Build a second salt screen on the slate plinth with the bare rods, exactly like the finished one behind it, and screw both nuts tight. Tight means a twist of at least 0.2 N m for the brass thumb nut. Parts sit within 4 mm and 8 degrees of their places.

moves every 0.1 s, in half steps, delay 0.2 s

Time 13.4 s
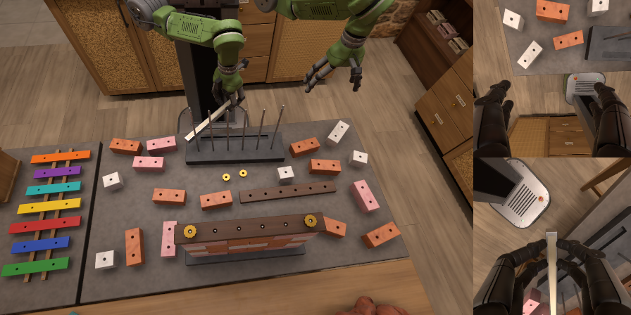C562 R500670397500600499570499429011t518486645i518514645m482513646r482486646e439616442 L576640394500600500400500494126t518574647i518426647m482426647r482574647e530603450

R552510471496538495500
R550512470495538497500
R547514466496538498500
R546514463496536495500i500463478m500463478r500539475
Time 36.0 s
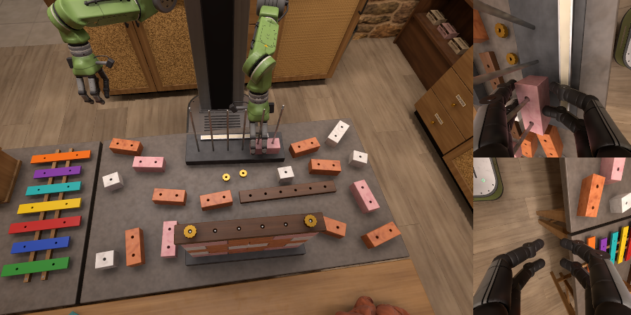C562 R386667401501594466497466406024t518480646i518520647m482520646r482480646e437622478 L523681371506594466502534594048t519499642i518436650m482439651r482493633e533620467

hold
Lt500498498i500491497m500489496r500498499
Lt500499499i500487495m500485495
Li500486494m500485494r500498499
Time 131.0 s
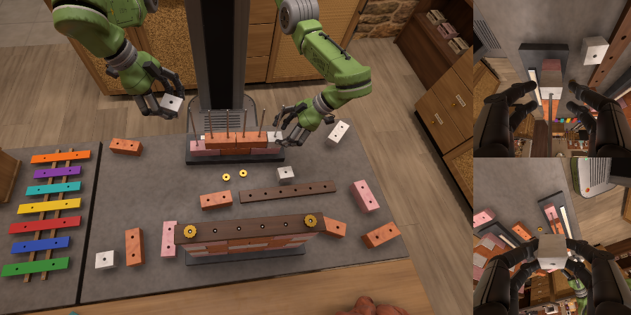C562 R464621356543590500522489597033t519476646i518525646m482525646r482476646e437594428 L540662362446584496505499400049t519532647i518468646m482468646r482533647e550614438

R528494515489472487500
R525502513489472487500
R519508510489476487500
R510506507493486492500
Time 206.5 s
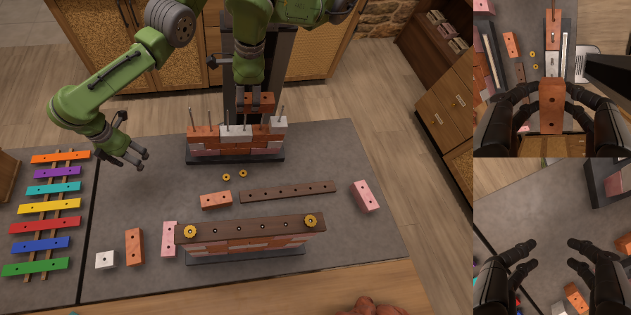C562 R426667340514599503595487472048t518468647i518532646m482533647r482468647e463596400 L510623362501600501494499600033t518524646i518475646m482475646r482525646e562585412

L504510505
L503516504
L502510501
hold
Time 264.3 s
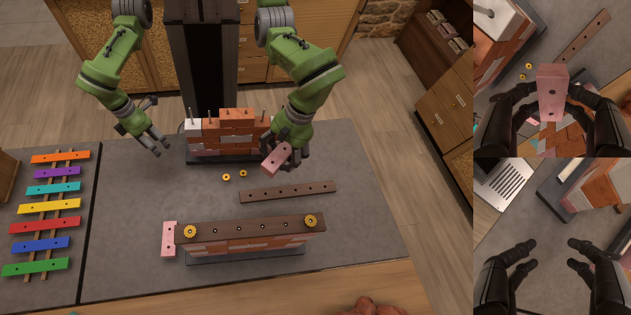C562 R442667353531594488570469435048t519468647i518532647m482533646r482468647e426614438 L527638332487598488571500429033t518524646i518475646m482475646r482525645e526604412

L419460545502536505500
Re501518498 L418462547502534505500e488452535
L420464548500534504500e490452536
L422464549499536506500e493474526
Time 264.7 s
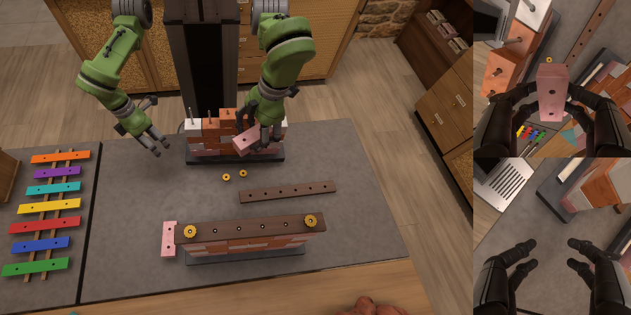C562 R442667353531594488570469435048t519468647i518532647m482533646r482468647e426615438 L510629341482598491550501413033t518524646i518475646m482475646r482525645e523597419

Re500498500 L420466548499536506500e494486520
L420472548499534506500
L423474547499532506500
L431478545496528507500
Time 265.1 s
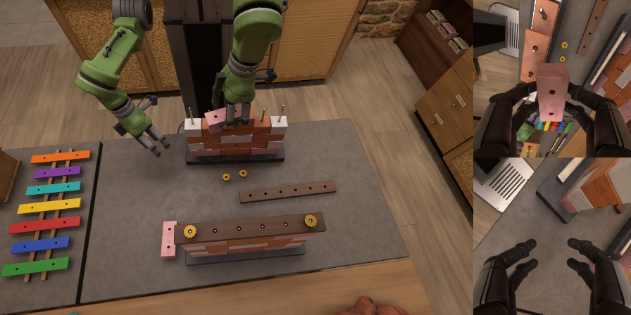C562 R441667353531594488570469435048t519468647i518532647m482533646r482468647e426615438 L493623351478597495526501404033t518524646i518475646m482475646r482525645e522593424

L450490535497522505500
L470502522500516504500
L485504510501510503500
hold
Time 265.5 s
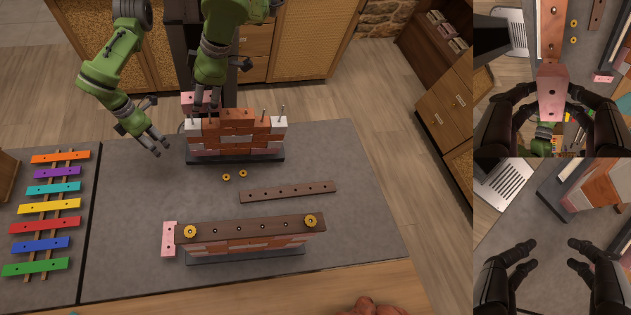C562 R441667353531594488570469435048t519468647i518532647m482533646r482468647e426615438 L480620359474597498508500400033t518524646i518475646m482475646r482525645e521593426

hold
hold
hold
hold
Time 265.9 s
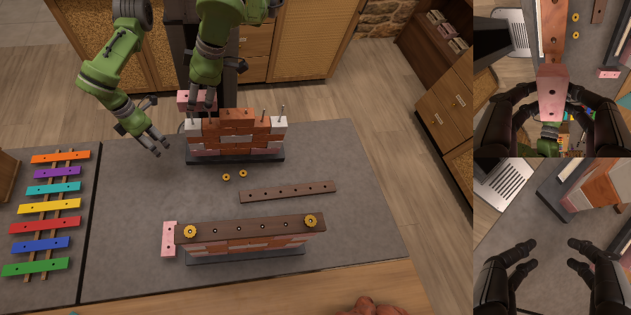C562 R441667353531594488570469435048t519468647i518532647m482533646r482468647e426615438 L479621360473596499505501400033t518524646i518475646m482475646r482525645e521593426

L503498504
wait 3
L501496503499500502500
hold
L501504503
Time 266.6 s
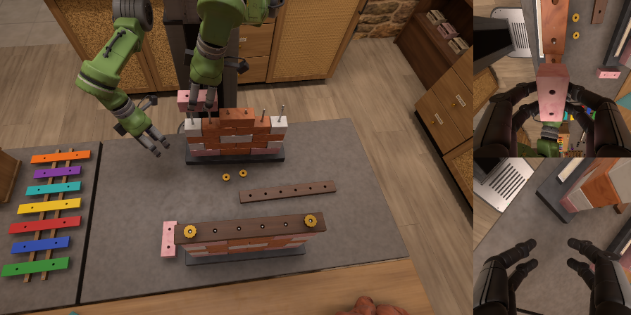C562 R441667353531594488570469435048t519468647i518532647m482533646r482468647e426615438 L480621360473596499505500400033t518524646i518475646m482475646r482525645e521593426

L501514503
L501518503
L501518503
L500518504
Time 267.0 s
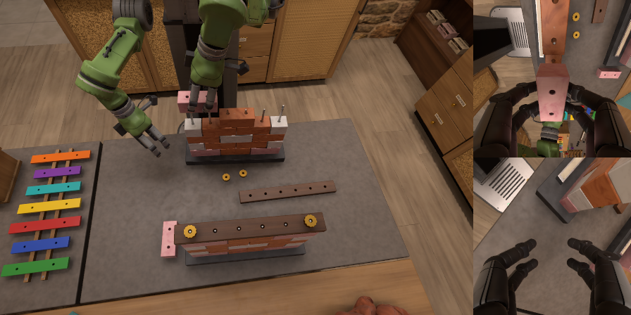C562 R441667353531594488570469435048t519468647i518532647m482533646r482468647e426615438 L480623360472596499505500400033t518524646i518475646m482475645r482525645e521595427

L500514504
L500510504
hold
L498510504501500498500
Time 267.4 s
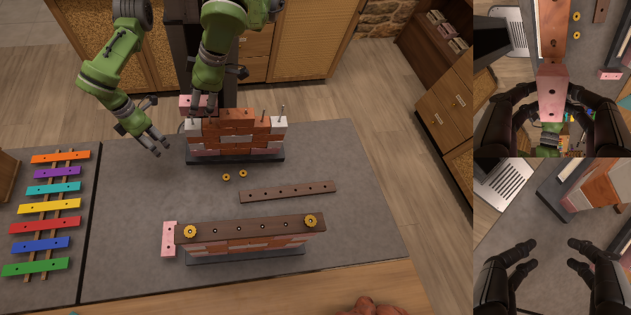C562 R442667353531594488570469435048t519468647i518532647m482533646r482468647e426615438 L480625360472596498505500400033t518524646i518475646m482475645r482524645e522597427

hold
Lr500464484
hold
L501492503
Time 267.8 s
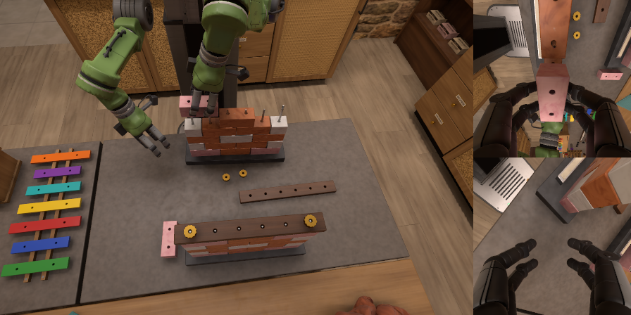C562 R442667353531594488570469435048t519468647i518532647m482533646r482468647e426615438 L480627360472596498506500400033t518524646i518475646m482475645r482524645e522598428

L503490504
L504492502
L502496501
L502498501
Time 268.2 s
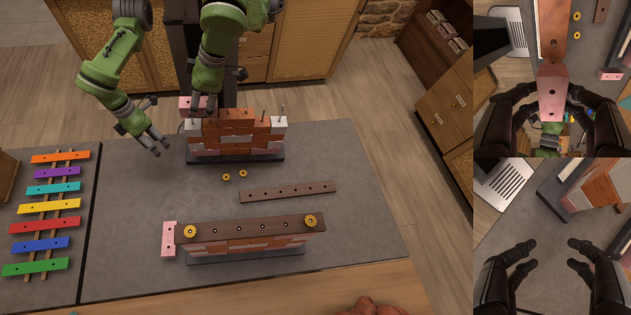C562 R441667353531594488569469435048t519468647i518532647m482533646r482468647e426615438 L480626360472596498505500400033t518525646i518475646m482475645r482525645e522597427

L502500501
L501502503
hold
hold
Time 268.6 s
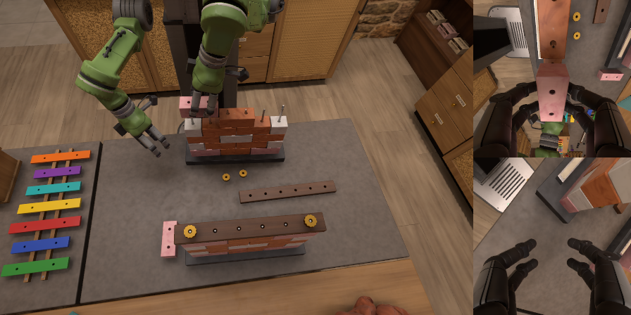C562 R441667353531594488570469435048t519468647i518532647m482533646r482468647e426615438 L480627359472596499505500400033t518524646i518475646m482475645r482525645e522597427

hold
L498510504
L498522504
L501534503498498499500
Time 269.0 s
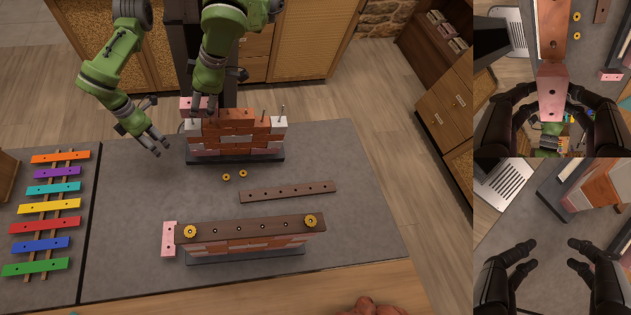C562 R441667353531594488570469435048t519468647i518532647m482533646r482468647e426615438 L480628360473596498505500400033t518524646i518475646m482475645r482525645e522598427

L502542501
L501538503500500500500
L501530503
L499518502
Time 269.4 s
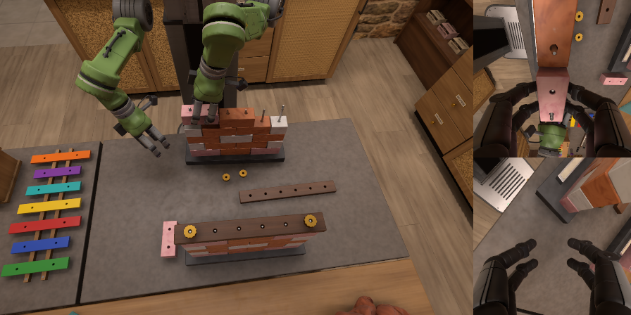C562 R441667353531594488570469435048t519468647i518532647m482533646r482468647e426615438 L480636360473596498506500400033t518524646i518475646m482475645r482525645e522603429

L499510502
hold
hold
L501502503t500480492i500529488m500528489r500472489
Lt500493498i500511497m500510497r500490497
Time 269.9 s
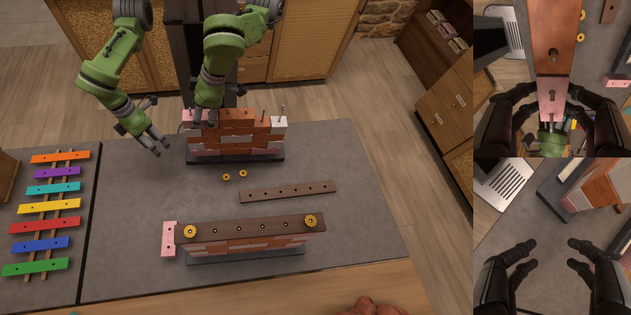C562 R441667353531594488570469435048t519468647i518532647m482533646r482468647e426615438 L479639359473596498506500400035t518525646i518475646m482475645r482526646e522604429

Lt500501500i500500501m500500501r500500501
Lt500501500i500499500m500499500r500501500
Lt500501500i500499500m500499500r500501500
Lt500502500i500498500m500498500r500501500
Lt500503500i500496500m500496500r500503500
Lt500503500
Lm500498500
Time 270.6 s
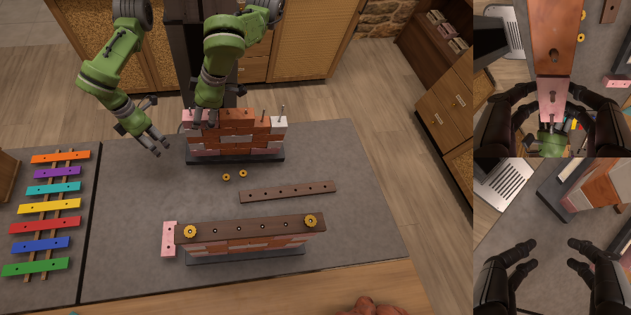C562 R441667353531594488570469435048t519468647i518532647m482533646r482468647e426615438 L480639360473596498506500400041t518529646i518472646m482472646r482528646e522604429

Li500498500m500498500r500502500
Lt500501500
Lt500502501m500498501r500502501
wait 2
R508500468494490506500t500499500i500501500r500499500 L499482502
R517502434489478512500 L504462502
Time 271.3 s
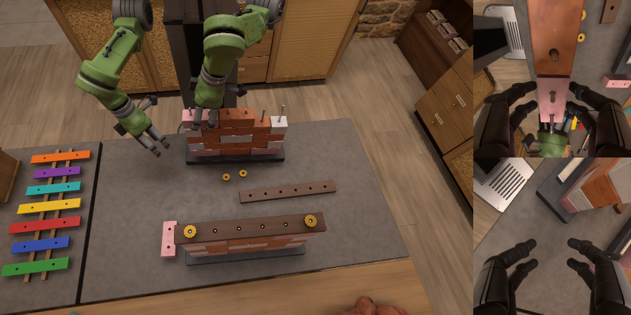C562 R441667353531594488570469435048t519468647i518532647m482533646r482468647e426615438 L480639360473596498506500400048t518533647i518468646m482467647r482532647e522604429

R524504417485472515500 L520448497
R527506415484470517500 L541442488
R528504413485470519500 L563440479500500500500
R525504414485470519500 L580442473498500499500
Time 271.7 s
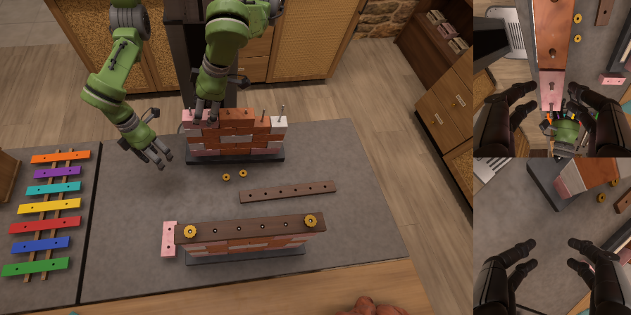C562 R446668337523596484583472452050t519467647i518533647m482533646r482467647e426617424 L484629358473596498506500400048t518533647i518468646m482467647r482532647e522599428

R524504413485470519500 L587452465
R523506410486470518500 L586464457
R523508410488470518500 L582478444
R522508412489470521500 L577488432498500499500
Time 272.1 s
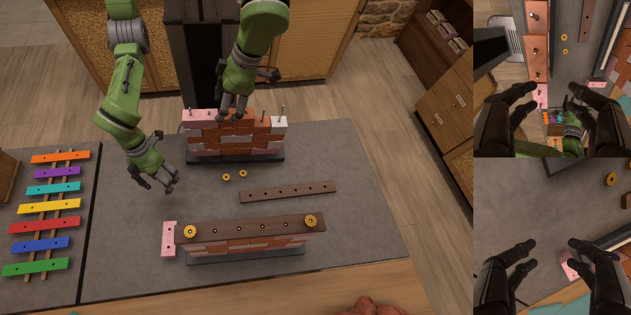C562 R450670317514597480595481475050t519467647i518533647m482533646r482467647e429615406 L501619350472596497506499400048t518533647i518468646m482467647r482532647e523590423

R524510413489470521500 L573496426
R523510419490472519500 L573504423
R517516443492478516500e519486451 L575512431
R507520470494484511500 L581518446e529494445
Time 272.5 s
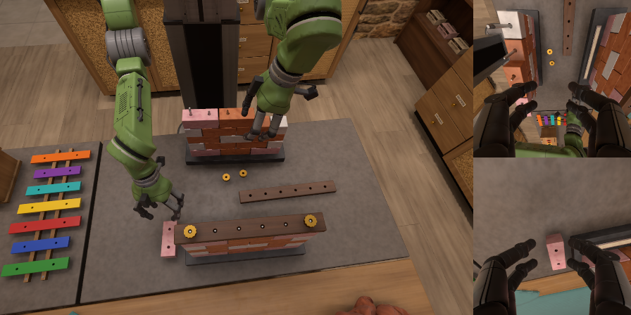C562 R455672298504597475600495497050t519467647i518533647m482533646r482467647e435610389 L518618334472596498506499400048t518533647i518468646m482467647r482532647e527587408

R500516491495490504500 L587526469e530490469
L591532492e532496483
L590542514e530510498
L585546527e527518510
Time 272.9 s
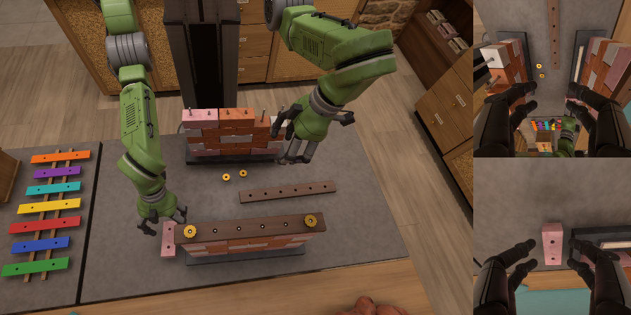C562 R456676294502596473600500506050t519467647i518533647m482533646r482467647e436609386 L536624326472596498506499400048t518533647i518468646m482467647r482532647e534585400

L581548539499500497500
L577550543501500498500
L571544542
L559536538
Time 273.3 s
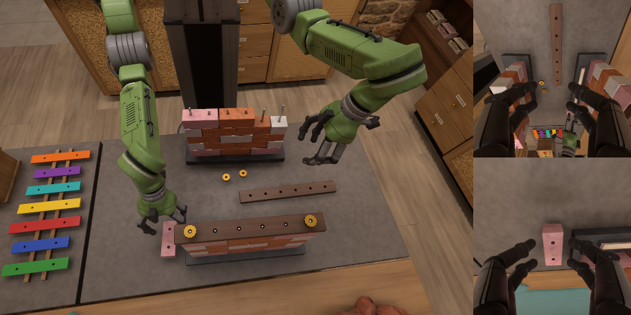C562 R456675294502596473600499505050t519467647i518533647m482533646r482467647e436609386 L554634333472596498506499400048t518533647i518468646m482467647r482532647e539589403

R499498502 L534520525
L510506510501500498500
hold
hold
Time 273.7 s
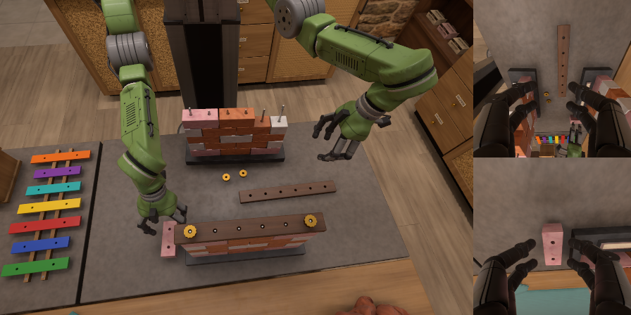C562 R456675294502596473600500505050t519467647i518533647m482533646r482467647e436609386 L563640338472596498506499400048t518533647i518468646m482467647r482532647e541592405

hold
hold
L497498501
hold
hold
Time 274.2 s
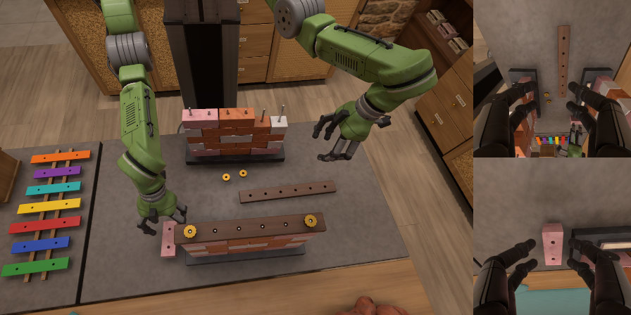C562 R456675294502596473600500505050t519467647i518533647m482533646r482467647e436609386 L563640338473596498506500400048t518533647i518468646m482467647r482532647e541592405

hold
R497510501
R498522499501500503500
R498524499
R500520500
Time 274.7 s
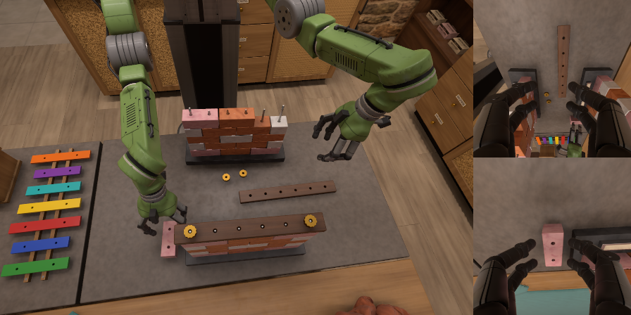C562 R456678294501596473600500505050t519467647i518533647m482533646r482467647e436609385 L563640338473596498506500400048t518533647i518468646m482467647r482532647e541592405

R498526504
R501528503
R500524504
R501516503
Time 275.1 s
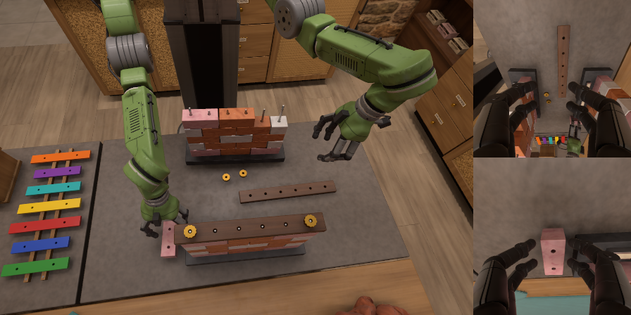C562 R456684293501596473600501505050t519467647i518533647m482533646r482467647e437609384 L563640338473596498506500400048t518533647i518468646m482467647r482532647e541592405

hold
hold
hold
hold
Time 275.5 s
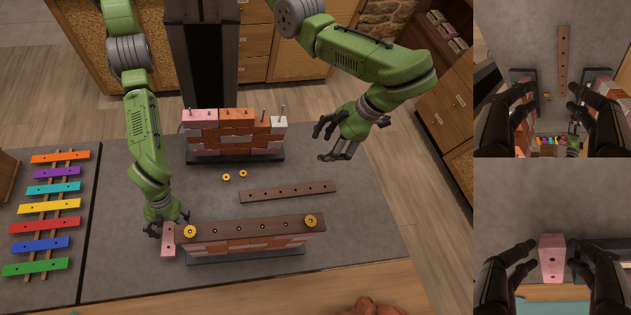C562 R456686294501596473600501505050t519467647i518533647m482533646r482467647e437609384 L563640338473596498506500400048t518533647i518468646m482467647r482532647e541592405

hold
Rt500503500i500497500m500498501r500503500
Rt500509500i500491500m500492501r500508500
Rt500506500i500495500m500495500r500505500
Rt500509498i500487497m500488497r500513497
Rt500519493i500473490m500473490r500527490
Rt500528488i500460481m500461482r500538482
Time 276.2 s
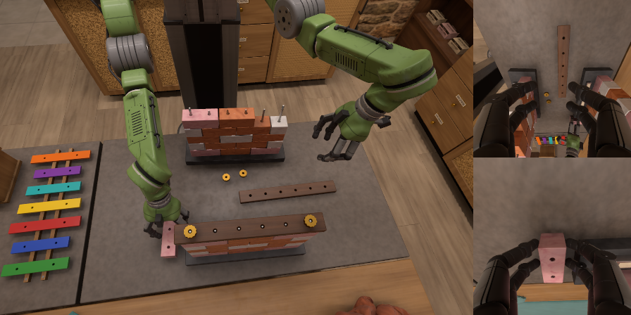C562 R456686293501596473600501505038t519474647i518528647m482528647r482473647e437609384 L563640338473596498506500400048t518533647i518468646m482467647r482532647e541592405

Rt500529487i500460480m500460481r500539481
R497490501
R497478501
R499464502i500460480
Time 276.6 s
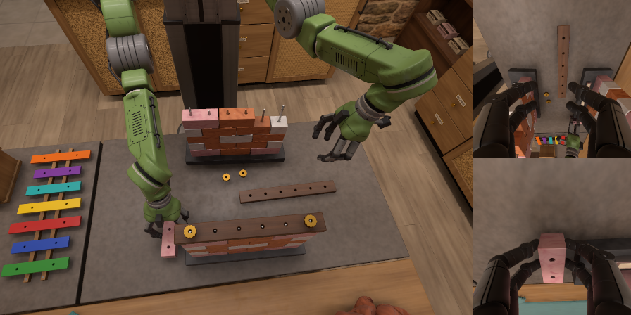C562 R456686294501596473600501505033t519476646i518525646m482525646r482476646e437609384 L563640338473596498506500400048t518533647i518468646m482467647r482532647e541592405

R499454502
R499444502
R500440500
R499460502
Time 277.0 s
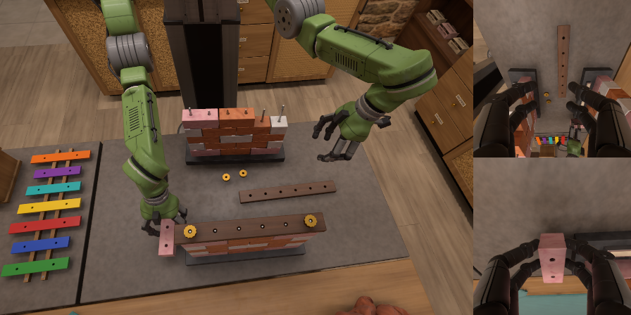C562 R456677293501596473600501505033t519476646i518525646m482525646r482476646e437609385 L563640338473596498506500400048t518533647i518468646m482467647r482532647e541592405

hold
hold
hold
R512480524500488500500
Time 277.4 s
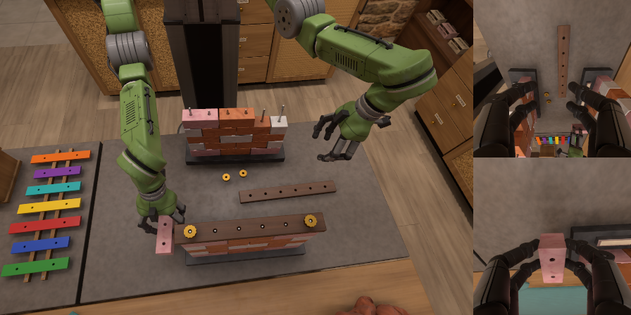C562 R456673293501596473600501505033t519476646i518525646m482525646r482476646e436608385 L563640338473596498506500400048t518533647i518468646m482467647r482532647e541592405

R525462547504476502500
R531452562504468502500 L498496504
R533450565504466502500
R535452566505466503500
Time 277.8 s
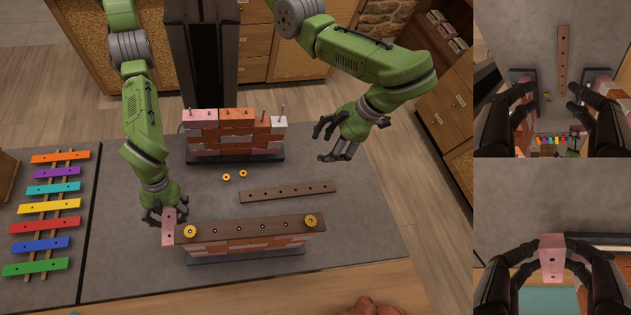C562 R461667301504597475598501520033t519476646i518525646m482525646r482476646e436610391 L563640338473596498506500400048t518533647i518468646m482467647r482532647e541592405

R537452563505466503500
R541454560504466500500
R547452557504464500500
R549452553504464500500
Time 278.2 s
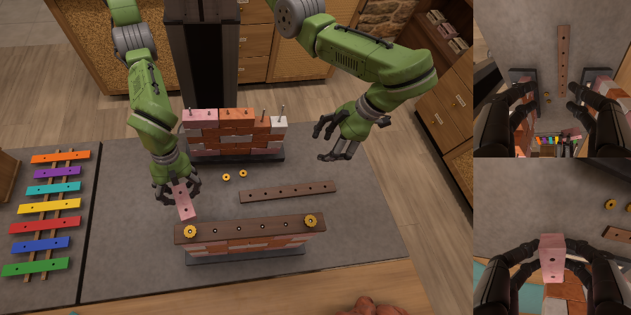C562 R469657315508598479590502543033t519476646i518525646m482525646r482476646e437611399 L563639338473596498506500400048t518533647i518468646m482467647r482532647e541592405

R551452550504466500500 L498498504
R553452549503466499500
R556450548503464499500
R558452549503464499500
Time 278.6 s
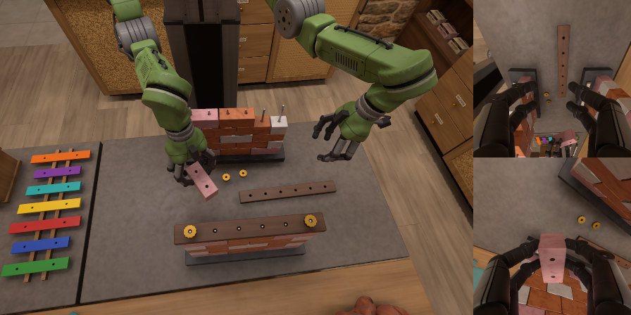C562 R480647325512598484576501565033t519476646i518525646m482525646r482476646e439609401 L563640338473596498506500400048t518533647i518468646m482467647r482532647e541592405

R559452547502464496500
R560452545502466496500
R558450544502466496500
R557450546500464496500
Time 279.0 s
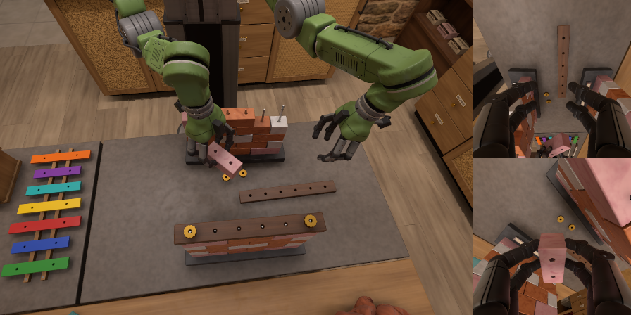C562 R493638335516598489557500582033t519476646i518525646m482525646r482476646e443606402 L563640338473596498506500400048t518533647i518468646m482467647r482532647e541592405

R556450548500464496500
R552452551500466496500
R551452550498466495500
R549458553498466495500
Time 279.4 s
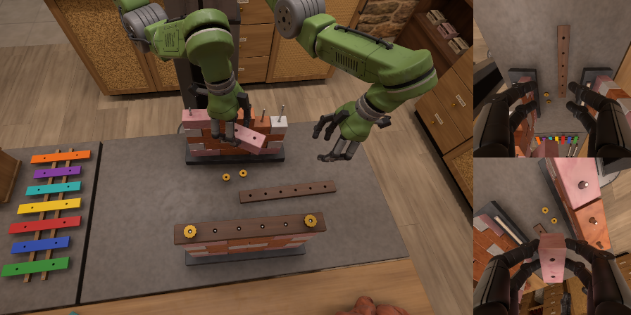C562 R506628344521598493534499594033t519476646i518525646m482525646r482476646e448601402 L563640338473596498506500400048t518533647i518468646m482467647r482532647e541592405

R545462556498466495500
R544466557498468495500
R544470553498470495500e515480510
R533486540498474495500e509486509
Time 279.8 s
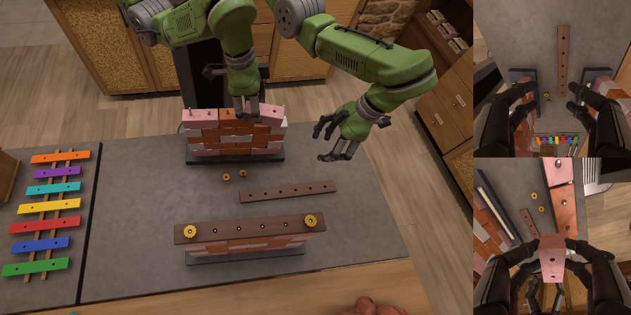C562 R516620356525597497510500599033t519476646i518525646m482525646r482476646e451597404 L563640338473596498506500400048t518533647i518468646m482467647r482532647e541592405

R520502526498482495500e502500505
R506508514499490497500e499508502
hold
R497494501501500498500
